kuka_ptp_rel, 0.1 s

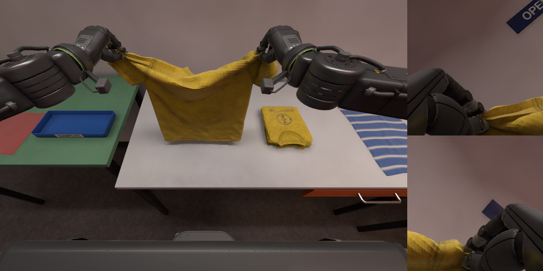R joints 106 62 -98 137 16 -62 88, 533 -146 1245, 72 15 -68, 67 13 73, 0, tips 12 32 104, 19 44 106, 4 44 108, -11 39 103, -23 40 92. L joints 93 76 -84 134 20 -47 77, 537 212 1243, 71 -17 -68, -66 15 -73, 0, tips 13 -33 104, 19 -42 106, 3 -40 105, -10 -39 102, -23 -40 92. Torso joints 793. Base. Head 0 54. Camera 126 0 1453, 58 0 -81, 0 -100 0

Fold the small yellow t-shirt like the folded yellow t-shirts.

R: PTP_REL {A1 0.96, A2 -0.15, A3 -0.88, A4 0.24, A5 -0.16, A6 -0.90, A7 0.27}
L: PTP_REL {A1 -0.37, A2 0.40, A3 0.05, A4 0.17, A5 -1.00, A6 -0.32, A7 0.65}
